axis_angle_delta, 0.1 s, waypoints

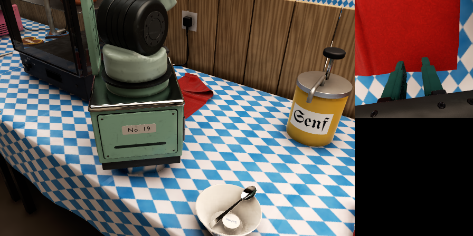R 52 281 72, 12 -10 -99, -62 -78 1, 28. Camera -2 -694 573, 12 82 -55, 99 -14 0

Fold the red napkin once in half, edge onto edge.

position: 12.8 4.7 -0.8; rotation: 0.31 0.45 0.83 15.2
